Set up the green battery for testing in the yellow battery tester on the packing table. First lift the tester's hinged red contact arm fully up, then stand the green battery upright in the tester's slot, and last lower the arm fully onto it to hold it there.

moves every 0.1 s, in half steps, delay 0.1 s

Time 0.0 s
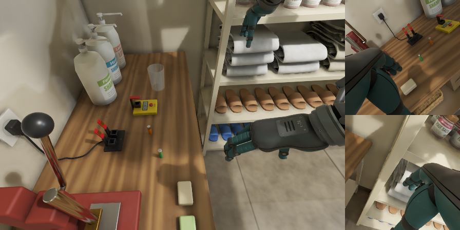C548 R565574411492599494513507599096t515488623i521606624m504606625r487607622e637482425 L542590300498600507598503482096t515512623i521394624m504394625r487393622e589576209

hold
Rm500498500
Ri498500500m500481499r500489501
Ri496500500m500456485r500458494
Ri495500500m502444462r502436467
Ri496500500m502457456r503447447
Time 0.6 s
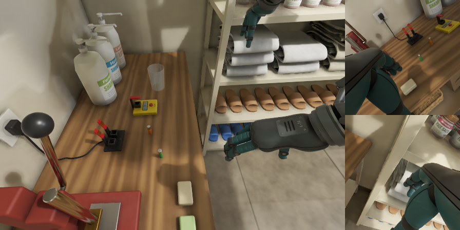C548 R565574411492599494513507599087t515488623i518605624m504574618r487579621e637482425 L542590300498600507598503482096t515512623i521394624m504394625r487393622e589576209

Rm502481467r502475456
Rm501495486r501496477
Rm500499493r500499493
Rm500500495r500500495
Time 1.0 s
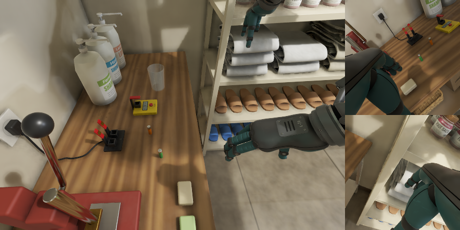C548 R565574411492599494513507599072t515488623i515605624m506544578r490540570e637482425 L542590300498600507598503482096t515512623i521394624m504394625r487393622e589576209

B500500504
B500500514
B500500528
B500500542
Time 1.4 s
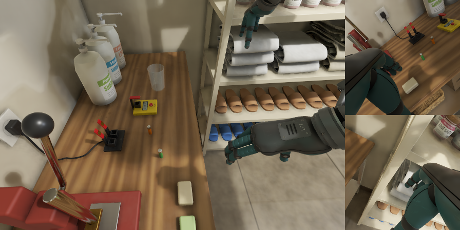C548 R562574409492599493510507599072t515488623i515605624m506544574r490540567e635482425 L542590297498600507599503485096t515512623i521394624m504394625r487393622e591576208

B500500554
B500500563
B500500570
B500500574
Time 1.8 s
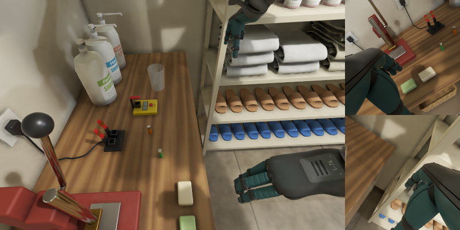C548 R541574389494599492491507599072t515488623i515605624m506544574r490540567e609482418 L544590275497600506600503504096t515512623i521394624m504394625r487393622e609576197

B500500576
B500500574
B500500569
B500500561
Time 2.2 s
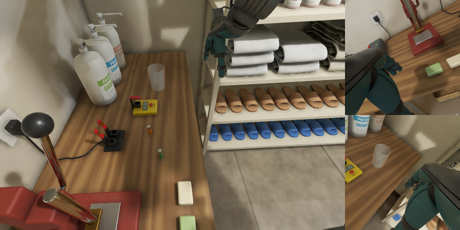C548 R524574362496600491470507595072t515488623i515605624m506544574r490540567e583482405 L551590251496600506597503525096t515512623i521394624m504394625r487393622e631576189

B500500552
B500500540
B500500527
B500500513
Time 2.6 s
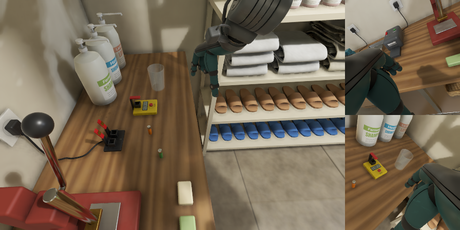C548 R516574345497599491458507590072t515488623i515605624m506544574r490540567e570482395 L557590238495600505593503537096t515512623i521394624m504394625r487393622e645576187

hold
hold
hold
hold
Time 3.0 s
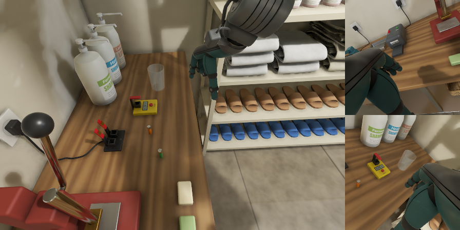C548 R516574344497599490458507590072t515488623i515605624m506544574r490540567e569482395 L557590238495600505593503538096t515512623i521394624m504394625r487393622e645576187

hold
R499500498
R496502495498498501500
R492504488497496503500
R486506480494494505500e490522506
R479508473491492505500e485532510
